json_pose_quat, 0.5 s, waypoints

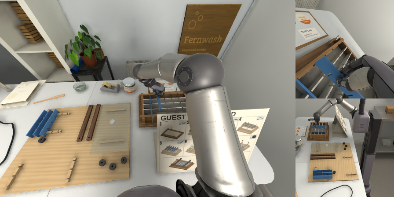R 533 -110 126, 0 0 -100, -4 -100 0, 0, tips 12 33 104, 20 44 106, 5 45 105, -8 36 47. Base. Head -6 49. Camera 129 -8 563, 66 -6 -75, -10 -100 0
{"arm": {"position": [0.533, -0.110, 0.126], "rotation": [0.000, 1.000, -0.018, -0.001], "gripper": 0.000, "thumb": [0.012, 0.033, 0.104], "index": [0.020, 0.044, 0.106], "middle": [0.005, 0.045, 0.105], "ring": [-0.008, 0.036, 0.047]}, "base": [0.000, 0.000, 0.000], "head": [-0.098, 0.850]}

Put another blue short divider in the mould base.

{"arm": {"position": [0.531, -0.113, 0.108], "rotation": [0.027, 0.999, -0.042, -0.021], "thumb": [0.014, 0.047, 0.098], "index": [0.018, 0.037, 0.103], "middle": [0.005, 0.039, 0.102]}}
